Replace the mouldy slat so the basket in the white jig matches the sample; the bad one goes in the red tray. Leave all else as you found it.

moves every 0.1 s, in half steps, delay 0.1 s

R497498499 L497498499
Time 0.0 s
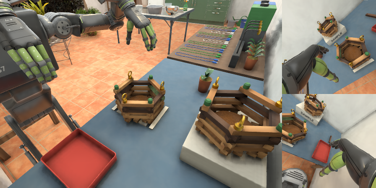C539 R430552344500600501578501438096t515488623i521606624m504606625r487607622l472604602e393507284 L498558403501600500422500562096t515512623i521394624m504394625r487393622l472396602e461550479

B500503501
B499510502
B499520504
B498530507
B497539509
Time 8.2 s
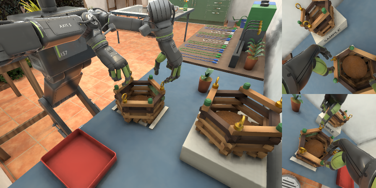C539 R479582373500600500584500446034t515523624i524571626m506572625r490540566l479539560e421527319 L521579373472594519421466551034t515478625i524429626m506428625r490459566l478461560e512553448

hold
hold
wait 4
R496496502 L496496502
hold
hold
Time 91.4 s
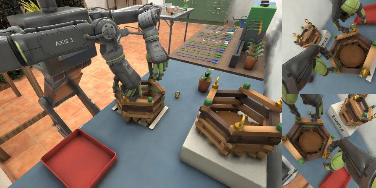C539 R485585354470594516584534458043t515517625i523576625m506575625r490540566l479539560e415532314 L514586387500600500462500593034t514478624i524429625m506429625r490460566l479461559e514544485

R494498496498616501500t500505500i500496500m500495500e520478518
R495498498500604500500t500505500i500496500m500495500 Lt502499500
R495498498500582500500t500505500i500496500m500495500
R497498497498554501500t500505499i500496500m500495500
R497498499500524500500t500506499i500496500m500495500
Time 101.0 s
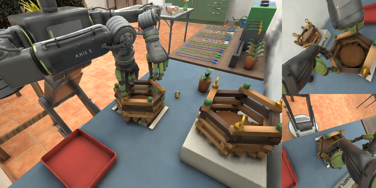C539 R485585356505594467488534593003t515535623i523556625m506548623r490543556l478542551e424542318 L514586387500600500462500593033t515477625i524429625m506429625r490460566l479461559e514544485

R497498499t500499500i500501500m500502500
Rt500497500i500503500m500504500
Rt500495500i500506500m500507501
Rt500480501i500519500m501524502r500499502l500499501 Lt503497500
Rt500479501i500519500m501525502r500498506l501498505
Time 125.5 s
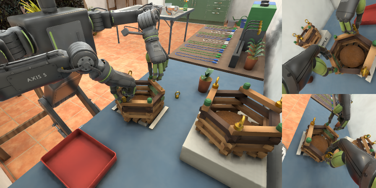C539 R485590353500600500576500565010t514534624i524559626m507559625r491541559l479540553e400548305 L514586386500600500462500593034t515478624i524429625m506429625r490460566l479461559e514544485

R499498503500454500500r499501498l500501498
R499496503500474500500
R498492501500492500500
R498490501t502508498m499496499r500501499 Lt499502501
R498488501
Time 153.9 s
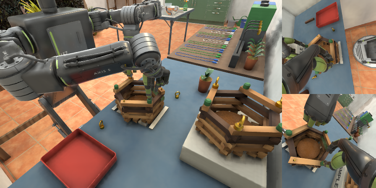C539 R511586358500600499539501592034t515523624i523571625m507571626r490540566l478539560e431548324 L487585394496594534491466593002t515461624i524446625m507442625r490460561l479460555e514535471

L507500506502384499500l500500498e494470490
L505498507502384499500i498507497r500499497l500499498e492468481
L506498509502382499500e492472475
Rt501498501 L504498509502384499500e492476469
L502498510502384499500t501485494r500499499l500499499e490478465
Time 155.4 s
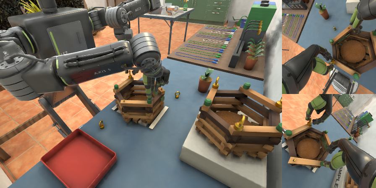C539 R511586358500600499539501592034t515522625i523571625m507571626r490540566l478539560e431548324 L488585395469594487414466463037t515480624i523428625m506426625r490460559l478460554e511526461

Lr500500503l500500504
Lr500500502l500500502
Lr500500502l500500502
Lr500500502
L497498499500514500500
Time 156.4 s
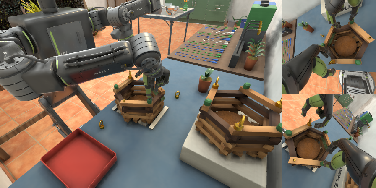C539 R511586358500600499539501592034t515522624i523571625m507571626r490540566l478539560e431548324 L488585394467594511411466529049t515486624i524421625m506421625r490460566l478461560e513529467

L496498495500616500500e507522527
L494498496500616500500
L490498497498616501500
Rt501500500 L490498497498614501500e505524507
L491498499498614501500t500495500i500505500m500504500e504520498
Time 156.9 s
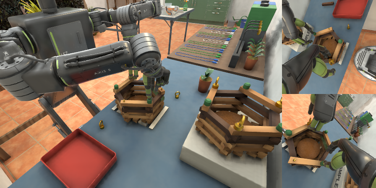C539 R511586358500600499539501592034t515522624i523571625m507571626r490540566l478539560e431548324 L488585394495594534486465593049t515486624i524421625m506421625r490460566l478461560e514535471

L492498501498616501500e504526488
Rt501500501 L493500503500616500500t500495500m500504500e503526481
L493500505500616500500t500496500i500504500m500504500e501520476
L493498505498606501500i500504500m500504500
Rt501500501 L495498504498584501500t499497500i500504500m500504500
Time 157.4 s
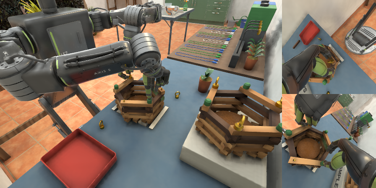C539 R511586358500600499539501592034t515522624i523571625m507571626r490540566l478539560e431548324 L487585394527594520575466557036t516479624i524429625m506428625r490460566l478461560e515541466

L499498503500554500500t499497500i500504500m500504500
L500498500500522500500t500497500i500504500m500504500
Lt500497500i500504500m500504500
L498500501t500497500i500504500m500504500
Lt500497500i500504500m500504500
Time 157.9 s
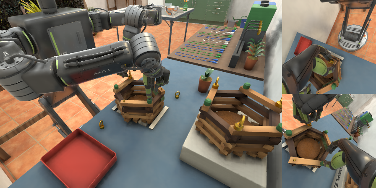C539 R511586358500600499539501592034t515522625i523571625m507571626r490540566l478539560e431548324 L487585394531594513587466537025t515475624i524435625m506434625r490460566l478461560e515543464

Lt500497500i500504500m500504500
Lt500496500i500504500m500504500
Li500504500m500504500
Lt500496500i500504500m500504500
Lt500496500i500504500m500504500
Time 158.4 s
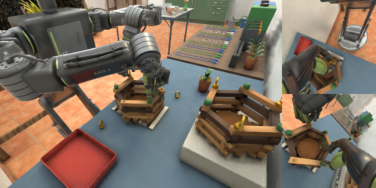C539 R511586358500600499539501592034t515523625i523571625m507571626r490540566l478539560e431548324 L487585394531594513586466537014t515470624i524441625m506440625r490460566l478461560e515543464

Lt500496500i500504500m500504500
Lt500496500i500505500m500499500
Rt501500500 Lt500496500i500505500
Lt500496500i500505500
Lt500496500i499500500
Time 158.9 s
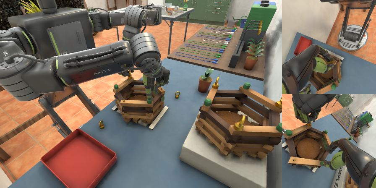C539 R511586358500600499539501592034t515523624i523571625m507571626r490540566l478539560e431548324 L487585394531594513586466537006t515464624i525446626m506440625r490460566l478461560e515543464

Lt500499500i499501499
Lt500494498i498506498m500503499l500500499
Rt501499500 Lt501489496i498509497m500506498r500500497l501500497
Lt501492497i499508497m500504498
Lt501491497i498508497m499504498r500500497l501499497
L500498500502496499500r500500497l501500498
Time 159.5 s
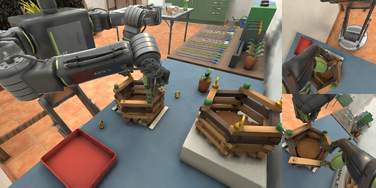C539 R511586358500600499539501592034t515522624i523571625m507571626r490540566l478539560e431548324 L487585394531594513586466537002t515462624i524447626m506442624r491460563l479460557e515543464

L500498500502474499500t501488496i498508497l500500498
L501498497499446498500i498509497m500504499r500500497l500500498
Rt502500501 L505498496499416498500t502486495m500506498l500500498e500480528
L507498495500394500500t503485494m500507497r499499497l500499498
L507498497502386499500i498509496l500499498
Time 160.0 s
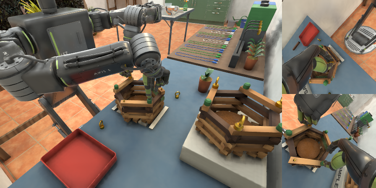C539 R511586358500600499539501592034t515523624i523571625m507571626r490540566l478539560e431548324 L487585394518594529550466580002t514462624i524448626m506441625r490460559l479460553e515539469

L508498499502384499500
L507498501501384497500r500499499l500499499
L508498503501384497500e495468504
L509498505502384499500
L507498506502384499500r500499499l500500499
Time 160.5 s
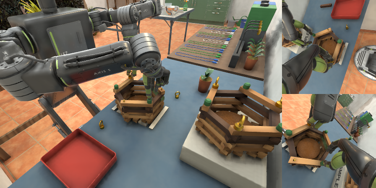C539 R511586357500600499539501592033t515523624i523571625m507571626r490540566l478539560e431548324 L488585394482594529451466580002t515462623i525448625m507442624r490459557l478458552e514533471

L506498509502384499500
L504498509502384499500e491472473
L502498510502384499500r500498499e489470468
Rt501499501 L502498510502388499500t502488496i497507497m499505498
L501498508502406499500t502489497i498506498m499504499
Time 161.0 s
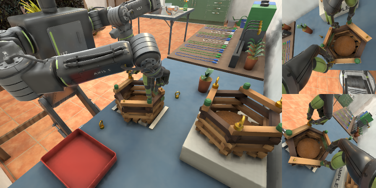C539 R511586357500600499539501592033t515523624i523571625m507571626r490540566l478539560e431548324 L488585394466594497406466494002t515462624i524449625m506442624r490457555l478459551e512526464

L499498507503430501500t501491497i498505498
L500498504503462501500t500496499i500501500m500501500
L501498502500488500500t500500499i501498500m501499499r500501500
Rt501498500 L500498500500498500500t500502499i501495500m501497499
Lt500503499i501494500m500494500
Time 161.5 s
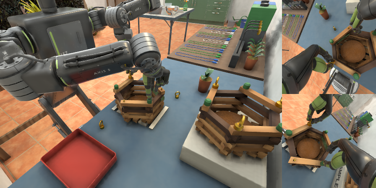C539 R511586358500600499539501592034t515523625i523571625m507571626r490540566l478539560e431548324 L488585395469594487413466463006t515466624i524447625m507441624r490457556l478459551e511525461

L498498501t500516500i501480500m500483501r500501502l500501503
Lt500525500i501477500m500481501r500502506
Lt500517500i499481500m500487500r500501505l501502506
Lt500506500m500495500l501501503
Lr500500502
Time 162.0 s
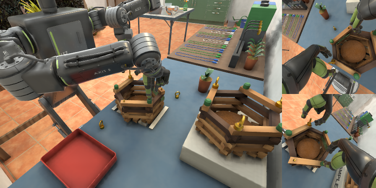C539 R511586358500600499539501592034t515522624i523571625m507571626r490540566l478539560e431548324 L488585395469594487413466463051t515487624i524422625m507421625r490459561l479461556e511525461

Rt501500501 L499498498500504500500l500500502
L499500498500528500500r500500502
L498500496498556501500r500500502
L498500494498582501500l500500502e506508526
L498500494500604500500r499500502
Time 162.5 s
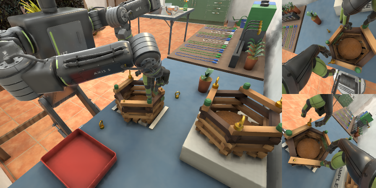C539 R511586358500600499539501592034t515522625i523571625m507571626r490540566l478539560e431548324 L488585394466594500406466499050t515486624i524421625m507421625r491459564l478461558e512527464

L498498494500614500500
L495498493498616501500r500500502e506520530
L493498494498616501500r500501501l501500500
L492498497500616500500
L492498497500616500500
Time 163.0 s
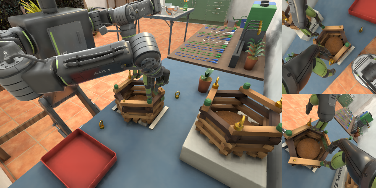C539 R511586358500600499539501592034t515522625i523571625m507571626r490540566l478539560e431548324 L488585394484594531457465583050t515486624i524421625m507421625r490460566l479461559e514533471

Rt502500500 L491498499498616501500t500495500i500505500m500504500
L492498501498616501500e504524494
L493500503498616501500t500495500i500505500m500504500e502522484
L493500503498616501500t500496500i500505500m500504500e501520476
Rt501500500 L493500505500612500500t500496500i500505500m500504500e501518476
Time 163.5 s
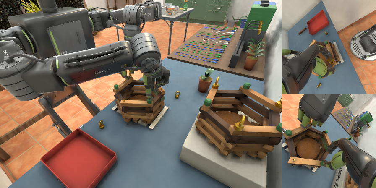C539 R511586358500600499539501592034t515522624i523571625m507571626r490540566l478539560e431548324 L487585394520594528555466576038t515480624i524428625m507426625r490460566l479461559e515540468

L495498504500594500500i500505500m500504500
L497498503500570500500t500497500i500505500m500504500
L497498503500538500500t500496500i500505500m500504500
L498498501500512500500t500496500i500505500m500504500
Lt500496500i500505500m500504500
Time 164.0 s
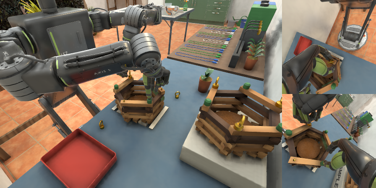C539 R511586358500600499539501592034t515522624i523571625m507571626r490540566l478539560e431548324 L487585394531594513587466537026t515475624i524436625m507432625r490460566l479461559e515542464

Lt500496500i500505500m500504500
Lt500496500i500505500m500504500
Lt500496500i500505500m500504500
Rt501500501 Lt500496500i500505500m500504500
Lt500496500i500505500m500504500
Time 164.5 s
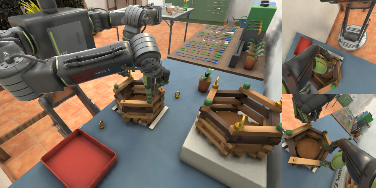C539 R511586358500600499539501592034t515522624i523571625m507571626r490540566l478539560e431548324 L487585394531594513587466537013t515469624i524444625m507439625r490460566l479461559e515542464

Lt500496500i500505500m500505500
Lt500496500i499505500m500499500
Lt499496500i499501500
Lt499495500
L501500502500496500500t500498499i499504498m499502499
